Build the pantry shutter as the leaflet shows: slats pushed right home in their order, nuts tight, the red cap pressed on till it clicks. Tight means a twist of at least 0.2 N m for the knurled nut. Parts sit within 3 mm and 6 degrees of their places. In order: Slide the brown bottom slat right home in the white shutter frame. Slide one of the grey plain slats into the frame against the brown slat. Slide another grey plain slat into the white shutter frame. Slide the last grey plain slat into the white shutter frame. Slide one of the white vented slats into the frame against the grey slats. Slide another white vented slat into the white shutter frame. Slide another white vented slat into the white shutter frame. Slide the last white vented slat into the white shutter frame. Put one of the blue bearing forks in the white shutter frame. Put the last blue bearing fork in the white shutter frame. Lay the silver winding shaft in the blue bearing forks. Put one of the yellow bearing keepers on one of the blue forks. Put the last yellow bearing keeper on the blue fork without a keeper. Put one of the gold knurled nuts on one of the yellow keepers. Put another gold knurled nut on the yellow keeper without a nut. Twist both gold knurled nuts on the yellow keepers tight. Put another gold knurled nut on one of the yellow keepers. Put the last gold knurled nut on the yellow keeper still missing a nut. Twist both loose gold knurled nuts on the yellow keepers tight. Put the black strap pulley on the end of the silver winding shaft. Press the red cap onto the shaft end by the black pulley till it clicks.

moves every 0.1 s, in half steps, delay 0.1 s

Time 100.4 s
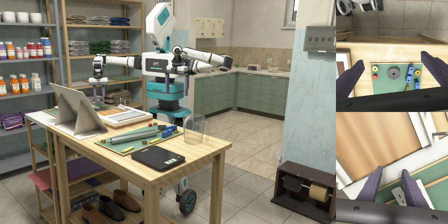C515 R376621757501600500402501481043e367549830 L515591691500600500582500443128e588542691

R455514566500462500500
R455516564502464500500
R455518564502464500500
R457520563500462500500
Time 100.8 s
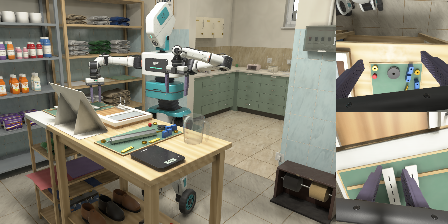C515 R367624772501600500411501454043e370552845 L515591692500600500582500443128e588542691

R459518559500464500500
R464516553502468502500
R471514542502476502500
R479510529500482500500
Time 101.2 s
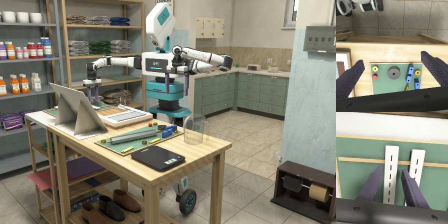C515 R358628784500600500426500433043e375554856 L515591692500600500582500443128e588542691

R490506515500490500500
R496502504
R500500500
hold
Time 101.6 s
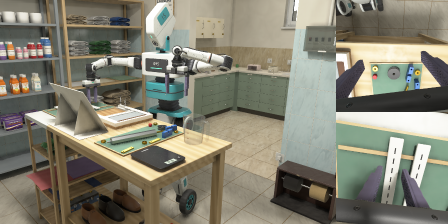C515 R356629787500600500430500429043e376555859 L515591692500600500582500443128e588542691

R500502500
R500518500
R498538500
R498546500
R500542500
